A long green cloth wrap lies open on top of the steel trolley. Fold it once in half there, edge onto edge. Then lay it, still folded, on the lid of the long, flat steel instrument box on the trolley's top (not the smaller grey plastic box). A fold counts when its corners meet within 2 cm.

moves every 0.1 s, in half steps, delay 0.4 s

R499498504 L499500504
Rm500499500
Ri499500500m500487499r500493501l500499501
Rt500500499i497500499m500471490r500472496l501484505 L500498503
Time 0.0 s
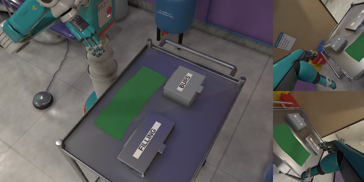C554 R465618374500600500583500445064t510492581i514569582m503570583r492570580l481569568e408616385 L504606423500600500417500555064t510508581i514431582m503430583r492430580l481431568e511583481

Rt500499498i497500498m501464475r501461481l504464497
Rt500500498i497500498m502474472r502467465l505460479
Rm501489480r502485469l503475470
Rl501493477
Rm500499495l500500489
hold
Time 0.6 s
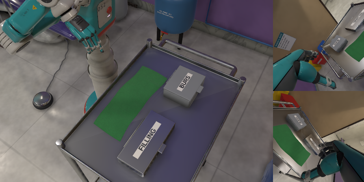C554 R465618374500600500583500445048t510492580i511568581m504532560r493530561l485533564e408616385 L504606423500600500417500555064t510508581i514431582m503430583r492430580l481431568e511583481

R499506502r500500499l500500498 L499506504e508514491
R499520502m500500499e501518498 L500520503e517540480
R500536503e501534498 L502536501e522564474
R500546503e504548495 L502548501e522576472
R500552503e508558494 L499554504e521578473
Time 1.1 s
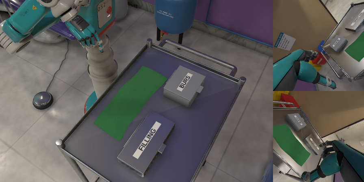C554 R465619374500600500583500445046t510493579i510569580m504529550r494527544l486525540e408617385 L504606423500600500417500555064t510508581i514431582m503430583r492430580l481431568e512584480

R497550503e508558494 L499550504e517572475
R496544505e507550495 L497542503e513568476
R496532505e503534500 L496530505e506558478
Re499514502 L498516506e502534489
hold
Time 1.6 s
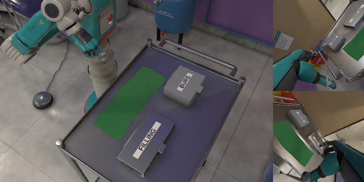C554 R465631374500600500583500445047t510493579i510569580m504529549r494527544l486525540e410630384 L505619423500600500417500555064t510508581i514431582m503430583r492430580l481431568e518602474

L497498503
hold
hold
hold
hold
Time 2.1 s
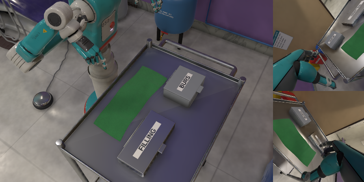C554 R465635374500600500583500445047t510493579i510569580m504529549r494527544l486525540e410635384 L504623423500600500417500555064t510508581i514431582m503430583r492430580l481431568e518610472

R499502502503504500500 L499500504
R501506498506508500500
R502512494510510498500
R502514491513514498500
R505518488515518498500
R508522488518520497500e505506497
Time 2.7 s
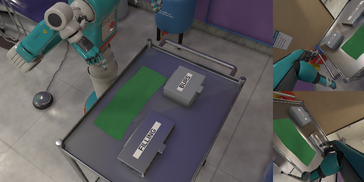C554 R465636374500600502582501443047t510493579i510569580m504529549r494527544l486525540e410635384 L504623423500600500417500555064t510508581i514431582m503430583r492430580l481431568e518610472

R511526488523524499500e503500500
R515530486524526500500e491472508
R516532485523528501500e526524486 Le498504496
R516534485521532503500e541544475
R529538488520532507500e545532476
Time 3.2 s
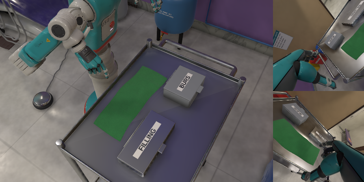C554 R467641371503598518571511430047t510493579i510569580m504529549r494527544l486525540e411637383 L504623423500600500417500555064t510508581i514431582m503430583r492430580l481431568e518609472

R528540490520532510500e534512485
R525538490516532512500e532504485
R526536488512534513500e533502486
R525534487508536515500e535500488
R522532487504536517500e535490488
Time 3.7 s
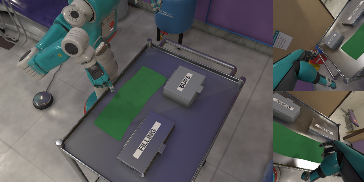C554 R473651367507593537548529417047t510493579i510569580m504529549r494527544l486525540e418641380 L504623423500600500417500555064t510508581i514431582m503430583r492430580l481431568e518609472

R517526483498538517500e532488491
R511520481491538519500e533484492
R506516478489538519500e531478495 Le500498500
R500512473484538518500e527474497 Le500502500
R494504471480538517500e524474500
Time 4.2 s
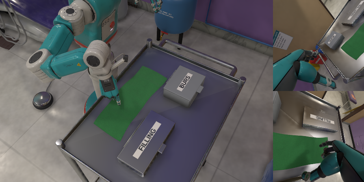C554 R480660362507591540514539409047t510493579i510569580m504529549r494527544l486525540e426639378 L504623423500600500417500555064t510508581i514431582m503430583r492430580l481431568e518610472

R488498468477536514500e520474502
R482492469475536513500e516470503
R480488469475534513500e516474503
R478484470477530511500e512474505
R476484473478526507500e510478504
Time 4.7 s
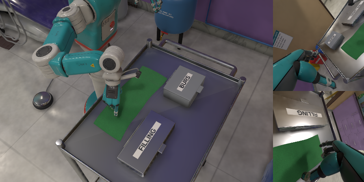C554 R480662354504597523476523406047t510493579i510569580m504529549r494527544l486525540e431633377 L504623423500600500417500555064t510508581i514431582m503430583r492430580l481431568e518609472

R477484477479522506500e507482504
R480484483485518505500e507486504
R484486488489514504500e509488502
R490490494492510503500
R493496499
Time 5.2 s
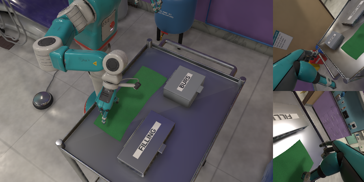C554 R474659345499600502451501413047t510493579i510569580m504529549r494527544l486525540e433626378 L504623423500600500417500555064t510508581i514431582m503430583r492430580l481431568e518609472

R497498503497500500500
hold
hold
hold
hold
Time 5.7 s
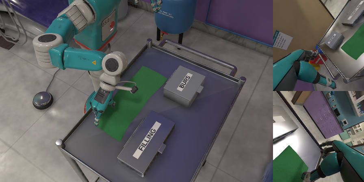C554 R472657342497600496444495417047t510493579i510569580m504529549r494527544l486525540e433625379 L504623423500600500417500555064t510508581i514431582m503430583r492430580l481431568e518609472

hold
R498498506
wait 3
R499516504t500505498i500492495 L508498515
R499536507t500512493i500489493 L517498529e514496533
R499552507500502500500t500511493i500490493 L524500540e516492549
R498560506t500509495i500492497 L527500548e518494556
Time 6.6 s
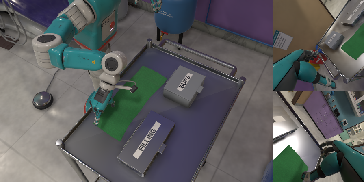C554 R472657343497600496444495417047t510493579i510569580m504529549r494527544l486525540e433625379 L504623423500600500417500555064t510508581i514431582m503430583r492430580l481431568e518609472

R498560506501500498500t500503498i500498499 L530500550e516498557
R498554506503500497500t500504499i501497499 L532498549e514500557
R499542504503500497500t501513498i502488497m500500498r500500499l500500499 L532498549e511502557
R497530503505500497500t500505500i501494499m500500499 L530500548e507502556
R497524503507500495500t501514496i502486495m500500498r500500498l501500499 L525500541e503502548
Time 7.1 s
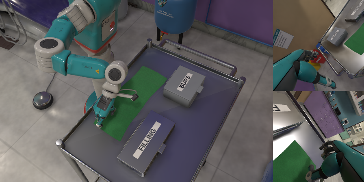C554 R472671343497600496444495417026t510506572i510555573m504529549r494527544l486525540e432629378 L511623433500600500417500555064t510508581i514431582m503430583r492430580l481431568e522608485

R499522502507500495500t500495501i499506502m500500501r500500501e503516497 L519498530e500502537
R499514502 L508498518e498500520
Rl500500501
Ri499506501 L500500503
Rt499497500i499505501
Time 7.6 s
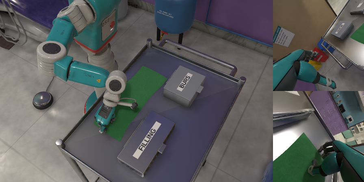C554 R471680344500600501444501417008t511518570i512543570m504529547r494527542l486525539e432633377 L518623443500600500417500555064t510508581i514431582m503430583r492430580l481431568e523608499

Rt499497500i499505501
R500504503i499505501
R500508503t500497500i499505501
Ri499505502
hold
Rt500497501i499502502
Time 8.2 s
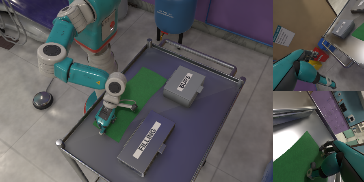C554 R471680344501600502444502417021t510509572i510551572m504529549r494527544l486525540e432634377 L518623444500600500417500555064t510508581i514431582m503430583r492430580l481431568e523608500

Rt501505500i501494500m500500499r500500499l500500499
Rt501512498i502487497m500500498r500500498l500500498
R497506500
R496502502t502512497i502489497m500500498r500500498l501500498
Rt502508498i501493499m500500498
Rt502506499i501495500m500500498r500500498l501500498
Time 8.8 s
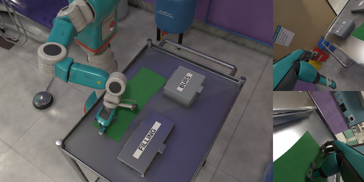C554 R472680344501600501444502417018t510512571i511549571m504529548r494527543l486525539e433634377 L518623444500600500417500555064t510508581i514431582m503430583r492430580l481431568e523608499

Rt501505499i500496500m500500498
Rt501505499i501495500m500500498r499500498l500500498
Rt501506498i501494499m500500498
Rt501507498i501493498m500500498r500500498
Rt501508497i499492497l500501499
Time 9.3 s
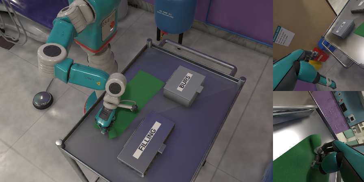C554 R471681344501600502444502417000t512526569i513536569m504529545r494527540l487525536e432634377 L518623444500600500417500555064t510508581i514431582m503430583r492430580l481431568e523608500

Rt501509496m500501499
Ri501492496m500501499r500501499
Rl500501500
hold
hold
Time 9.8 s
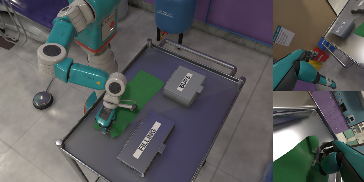C554 R471681344501600502444502417000t511526570i513534570m504529542r494527538l486526534e432634377 L518623444500600500417500555064t510508581i514431582m503430583r492430580l481431568e523608500

R499500502r499501499
R499486504496500502500
R502472507493500505500
R505460510493502505500t502510495i502491496
R507452514493500505500i502491495
R513442525
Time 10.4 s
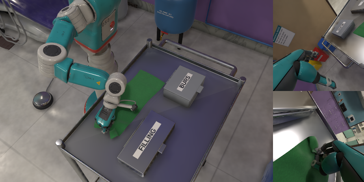C554 R472680344500600501444501417000t511526570i513534571m504530541r493528537l486527534e432633377 L518623444500600500417500555064t510508581i514431582m503430583r492430580l481431568e523608500

R521436537t502511494
R532434549
R541438560e540462509
R547450571499502502500e551454515
R550468576497502503500e559454520
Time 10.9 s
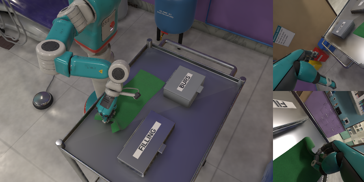C554 R475667348497600496444495417000t511526571i513534571m504530541r493528537l486527534e434629378 L518623444500600500417500555064t510508581i514431582m503430583r492430580l481431568e523608500

R553492579495500503500e567462524
R552516577493500505500e573468529
R547534573e573488526
R543546567e567506521
R536550556
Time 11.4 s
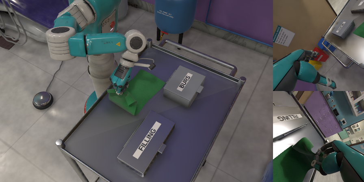C554 R487656366496600494443492418000t511526571i513534571m504530541r493528537l486527534e447618382 L518623444500600500417500555064t510508581i514431582m503430583r492430580l481431568e523608500

R530548545
R524542537
R517536529
R513530525
R510526519
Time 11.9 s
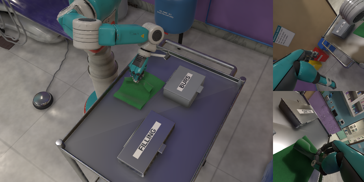C554 R498668382494599492443490418000t511526571i513534571m504530541r493528537l486527534e463619388 L519623444500600500417500555064t510508581i514431582m503430583r492430580l481431568e523608500

R505516512
hold
hold
hold
R497498500
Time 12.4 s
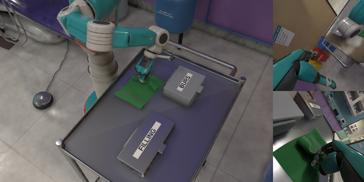C554 R502676388494599492443490418000t511526571i513534571m504530541r493528537l486527534e469623390 L519623444500600500417500555064t510508581i514431582m503430583r492430580l481431568e523608500

hold
R497498497
hold
hold
hold
hold
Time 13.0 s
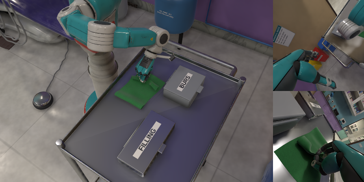C554 R502676388494600492443490418000t511526571i513534571m504530541r493528537l486527534e469623390 L519623444500600500417500555064t510508581i514431582m503430583r492430580l481431568e523608500

R502500507
R505500512
R504498511
hold
hold
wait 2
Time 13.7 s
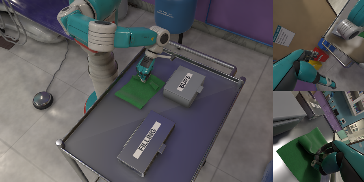C554 R503676389494600492444490418000t511526571i513534571m504530541r493528537l486527534e470623391 L519623444500600500417500555064t510508581i514431582m503430583r492430580l481431568e523608500

Rt502509495i502493496m500500501r500500501
Rt501501499i500501500m500499502l500500502
Rt500491501i499511502m500500504r500499503l501499504
Rt499487502i498515502m500499504r500499503l500499504
Rt499487502i498513501l500500502
Rt500493501i499506500m500500504r500500501l500500501
Rt500498499r500500501l500500501
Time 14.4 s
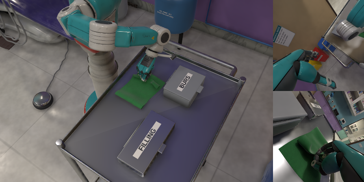C554 R503676390494600492443490418000t511524571i512537572m504529543r493528539l486527536e470623391 L519623444500600500417500555064t510508581i514431582m503430583r492430580l481431568e523608500

Rt500500499r500500501
Rm500500501r500500501
Rr500500501
Rr500500501
hold
